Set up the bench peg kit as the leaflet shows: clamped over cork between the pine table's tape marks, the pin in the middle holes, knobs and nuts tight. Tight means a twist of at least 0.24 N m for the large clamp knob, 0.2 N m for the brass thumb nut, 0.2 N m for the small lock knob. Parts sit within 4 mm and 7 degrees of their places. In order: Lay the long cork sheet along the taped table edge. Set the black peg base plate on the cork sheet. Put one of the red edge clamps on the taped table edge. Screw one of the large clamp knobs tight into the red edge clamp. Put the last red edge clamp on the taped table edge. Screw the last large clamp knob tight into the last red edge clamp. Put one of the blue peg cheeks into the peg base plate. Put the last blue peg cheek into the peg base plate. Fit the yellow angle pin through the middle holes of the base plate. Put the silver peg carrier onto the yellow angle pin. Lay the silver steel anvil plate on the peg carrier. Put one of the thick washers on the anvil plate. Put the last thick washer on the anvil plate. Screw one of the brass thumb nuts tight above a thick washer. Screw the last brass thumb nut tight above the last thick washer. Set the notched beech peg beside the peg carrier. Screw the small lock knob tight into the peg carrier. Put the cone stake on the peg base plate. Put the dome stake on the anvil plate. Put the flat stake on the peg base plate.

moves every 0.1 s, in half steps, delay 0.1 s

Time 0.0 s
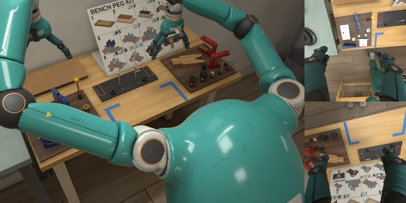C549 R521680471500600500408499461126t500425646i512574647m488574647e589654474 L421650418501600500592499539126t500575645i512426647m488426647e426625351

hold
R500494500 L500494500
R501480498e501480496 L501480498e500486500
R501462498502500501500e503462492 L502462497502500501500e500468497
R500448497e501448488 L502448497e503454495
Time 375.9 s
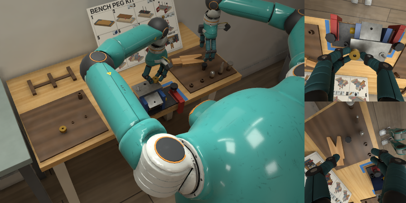C549 R560697493500600500518500402076t500453646i512546647m488546647e629641463 L508703453502600500420502441019t500519646i512482647m488483647e466633392

L499500502500598500500t500486496i500506498m500507497
L502500501500608500500i500508498
L503500502499610502500i500509497m500509496
L503500502499610502500t500487495i500509497
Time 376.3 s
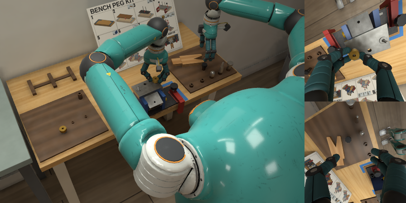C549 R560697493500600500518500402076t500453646i512546647m488546647e629641463 L508703454503600500400503501017t500517646i512482647m488484647e466634392

L502500501500610500500t500486494i500510496m500510496
L502500501500610500500t500485494
L502498501500610500500i500510496
L503498500500610500500
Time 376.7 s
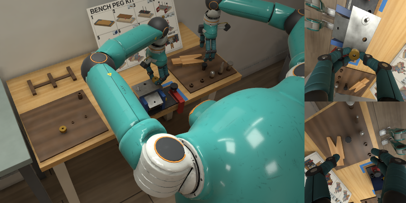C549 R560697493500600500518500402076t500453646i512546647m488546647e629641463 L509703454502600499426502567016t500517646i512482646m488484646e467634393

L503498500500608500500
L503498500500610500500
L501498498500610500500
L501498498500610500500
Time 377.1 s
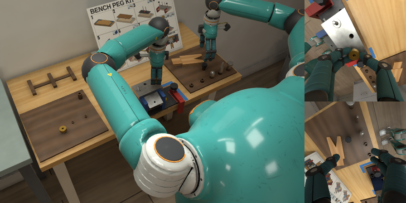C549 R560697493500600500518500402076t500453646i512546647m488546647e629641463 L509703454502600499509500600016t500516646i512482646m488484646e467635393

L501498498500610500500
L501498498500610500500
L498498499500610500500
L498498499500610500500
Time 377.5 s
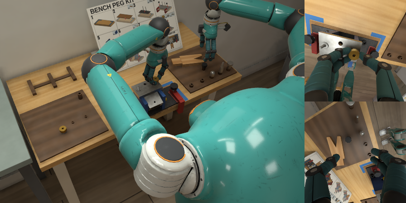C549 R560697493500600500518500402076t500453646i512546647m488546647e629641463 L510703454502600499580499560016t500516646i512482646m488484646e467635393

L498498499500608500500
L498498499500608500500
L498498499502610501500
L497498500502610501500
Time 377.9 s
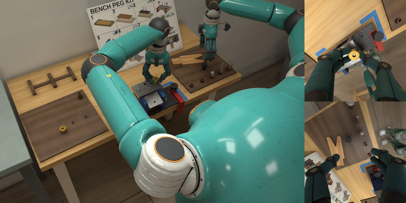C549 R560697493500600500518500402076t500453646i512546647m488546647e629641463 L509703453502600499598497482016t500516646i512482646m488484646e466636392

L497498500500612500500
L499498502500610500500
L499498502500610500500
L499498502500608500500
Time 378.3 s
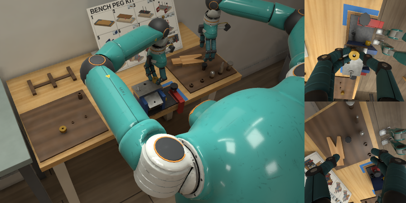C549 R560697493500600500518500402076t500453646i512546647m488546647e629641463 L509703453502600500553498415016t500516646i512482646m488484646e466636392

L499498502500610500500
L500498503500610500500
L500498503500586500500
L500498503500540500500
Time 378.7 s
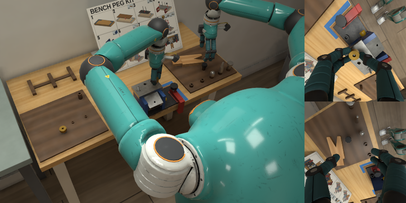C549 R560697493500600500518500402076t500453646i512546647m488546647e629641463 L509703453502600500483500401016t500516646i512482646m488484646e466636392

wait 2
Lt500489496i500508497m500508497
Lt500496499i500503499m500503499
L502500501t500501500i500499500m500499500
L502500501500500500500t500502500i500498500m500498500
Lt500503499i500496500m500496500
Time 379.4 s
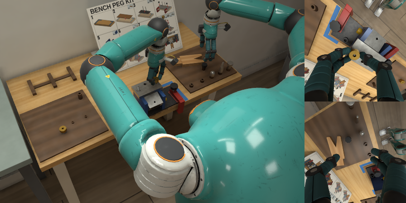C549 R560697493500600500518500402076t500453646i512546647m488546647e629641463 L508703453502600499457500410018t500518646i512482646m488483647e466636392

Lt500503499i500495500m500495500
Lt500506499i500496500m500495500
Lt500504500i500499500
hold
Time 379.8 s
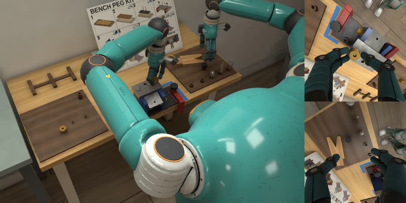C549 R560697493500600500518500402076t500453646i512546647m488546647e629641463 L509703453502600499456500410027t500522645i512477646m488479647e466636392

hold
L500500500500492500500
L501500498500454500500
L501500498500414500500i500499500
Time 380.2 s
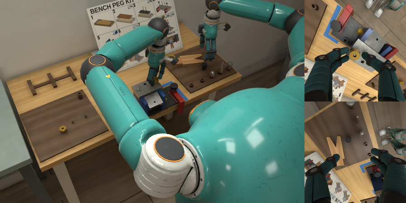C549 R560697493500600500518500402076t500453646i512546647m488546647e629641463 L509703453502600499463500407030t500525646i512477646m488477647e466636392

L503500500500396500500
L502500501501390498500
L502500501501388498500
L500500500500390500500
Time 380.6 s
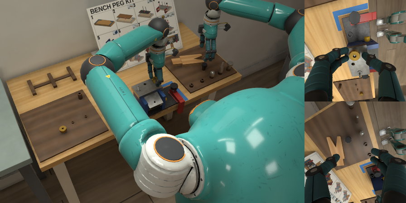C549 R560697493500600500518500402076t500453646i512546647m488546647e629641463 L509703453503600500539499408031t500525646i512477646m488477647e466636392

L503500500500390500500
L502500501500392500500
L502500501500392500500
L500500503500390500500
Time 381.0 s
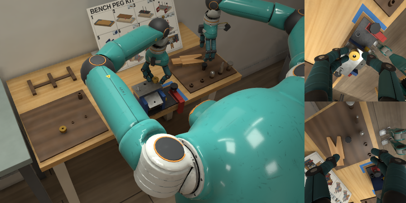C549 R560697493500600500518500402076t500453646i512546647m488546647e629641463 L509703453502600500594498467031t500525646i512476646m488477647e466636392

L500500503500390500500
L499498502500390500500
L499498502500392500500
L499500502500390500500
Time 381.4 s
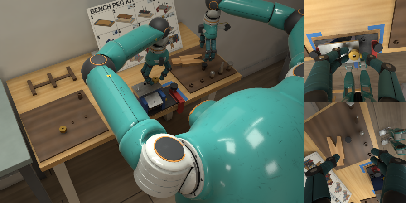C549 R560697493500600500518500402076t500453646i512546647m488546647e629641463 L509703454502600499588498547031t500525646i512476646m488477647e467636392

L499500502500390500500e502492501
L499500502500390500500
L499500502500390500500
L497500500500390500500
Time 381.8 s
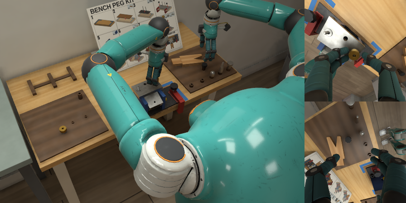C549 R560697493500600500518500402076t500453646i512546647m488546647e629641463 L509703454502600499525500597031t500525646i512476646m488477647e467635393

L497500500500390500500
L498500499500390500500
L498500499500390500500
L498500499500390500500
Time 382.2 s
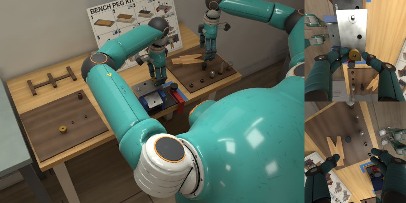C549 R560697493500600500518500402076t500453646i512546647m488546647e629641463 L509703454502600499454502589031t500525646i512476646m488477647e467635392

L498500499500390500500
L500500500500390500500
L500500500500390500500
L500500497500390500500t500496500i500504500m500504500
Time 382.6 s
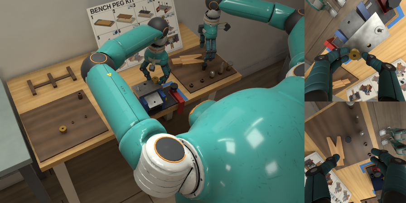C549 R560697493500600500518500402076t500453646i512546647m488546647e629641463 L508703454502600499404502526031t500525646i512476646m488477647e467634392

L500500497500392500500t500495500m500505500
L501500498500400500500t500495500i500504500m500505500
L501500498500436500500t500495500i500504500m500505500
L500500500500478500500t500495500i500504500m500505500
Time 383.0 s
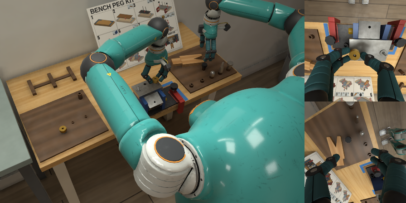C549 R560697493500600500518500402076t500453646i512546647m488546647e629641463 L509703453502600499417501444022t500520646i512480646m488482647e466634392

Lt500499500i500504500m500505500
Lt500498499i500500501m500501499
L500500500500506500500t500487495i500508497m500509496
L500500500500542500500t500477489i500516493m500516493
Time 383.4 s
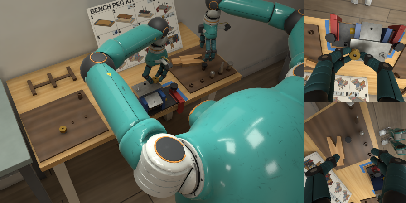C549 R560697493500600500518500402076t500453646i512546647m488546647e629641463 L509703453502600499419501441019t500519646i512482647m488484647e466634392

L499500502500582500500t500474487i500519492m500519492
L500500503500600500500t500476488i500517493
L502498501500602500500t500478489m500518493
L502498501500604500500t500478490m500517493
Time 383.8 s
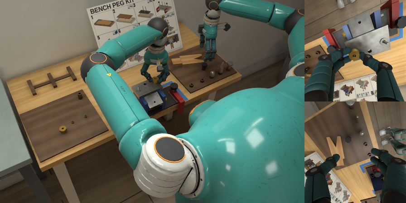C549 R560697493500600500518500402076t500453646i512546647m488546647e629641463 L508703454502600499401502487015t500516645i512483646m488485646e466635392

L502498501500604500500t500479490
L502498501500604500500i500516494m500516494
L502498501500602500500
L502498501500602500500
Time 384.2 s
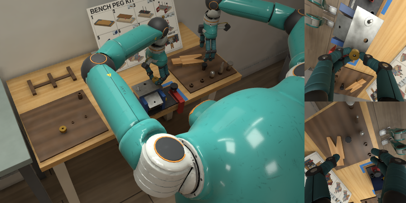C549 R560697493500600500518500402076t500453646i512546647m488546647e629641463 L509703454502600499427502568015t500516645i512483646m488485646e467635392

L502498501500604500500
L502498501502604501500
L503498500502604501500
L503498500500604500500
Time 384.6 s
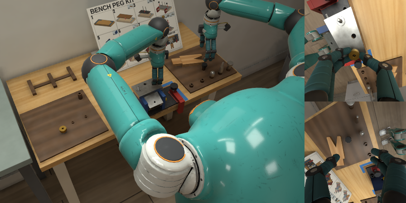C549 R560697493500600500518500402076t500453646i512546647m488546647e629641463 L509703454502600500496501600015t500516645i512483646m488484646e467635393

L501498498500600500500t500480491
L500498500500586500500
L500498500500568500500
L500498500500560500500
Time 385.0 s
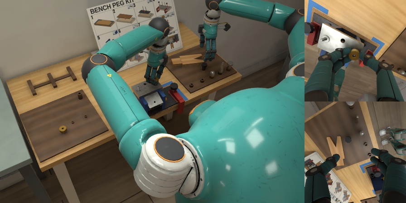C549 R560697493500600500518500402076t500453646i512546647m488546647e629641463 L509703454502600499555499584015t500516645i512483646m488485646e467636393

L500498500500558500500
L500498500500558500500
L500498500500558500500
L500498500500558500500
